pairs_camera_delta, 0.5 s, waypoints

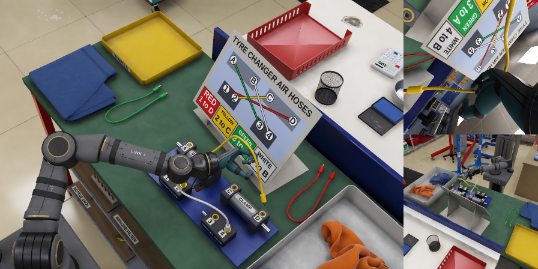R 151 91 1307, 91 40 -7, 37 -77 52, 16, tips 14 19 90, 14 60 91, 5 36 62. Base. Camera 1315, 4 -61 -80

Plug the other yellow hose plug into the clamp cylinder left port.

position x=+3 y=-2 z=-2 rotation rx=-3.1 ry=+10.4 rz=-6.3 grip=+1 thumb thumb_x=+0 thumb_y=+0 thumb_z=+1 index index_x=+0 index_y=+1 index_z=+0 middle middle_x=+0 middle_y=+0 middle_z=+0 | base forward=+0 left=+0 turn_left=+0.0
